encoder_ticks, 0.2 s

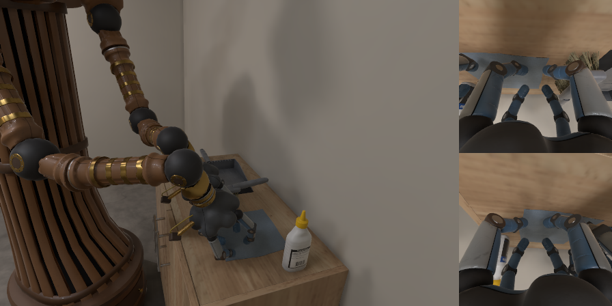R joints 12 34 -23 71 34 -82 -89, 851 -110 44, 28 41 -87, -23 91 35, 51, tips 0 -35 179, 35 0 179, 0 35 179, -35 0 179. L joints -18 32 -22 75 -19 -101 35, 755 -6 44, 34 37 -87, -94 3 -35, 49, tips 0 34 178, 34 0 179, 0 -34 179, -34 0 179. Torso joints 409. Camera 1070 -666 552, -37 84 -39, 91 42 5
2188,2438,1788,2861,2432,1117,1032,51,0,-35,179,35,0,179,0,35,179,-35,0,179,1848,2412,1798,2898,1832,901,2445,49,0,34,178,34,0,179,0,-34,179,-34,0,179,409

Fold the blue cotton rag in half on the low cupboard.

2185,2433,1788,2847,2430,1136,1025,51,0,-36,178,35,0,180,0,35,180,-35,0,180,1849,2407,1799,2883,1832,923,2451,49,0,34,178,34,0,178,0,-34,178,-34,0,179,409
